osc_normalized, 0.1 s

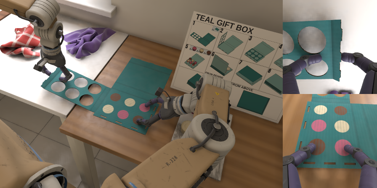R 474 -135 16, -12 73 -68, 99 16 0, 59, tips 0 -38 146, 0 38 146. L 411 228 30, -2 13 -99, -17 98 13, 35, tips 0 29 131, 0 -23 129. Base. Camera 17 -355 710, 58 30 -76, 53 -85 6

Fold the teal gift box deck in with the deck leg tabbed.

[0.000, 0.000, 0.000, 0.000, 0.000, 0.000, 0.05, 0.000, -0.003, 0.007, 0.000, 0.000, 0.000, 0.002, -0.002, 0.000, 0.000, 0.000, 0.000, 0.46, 0.000, 0.000, 0.000, 0.000, 0.000, 0.000, 0.000, 0.000, 0.000]
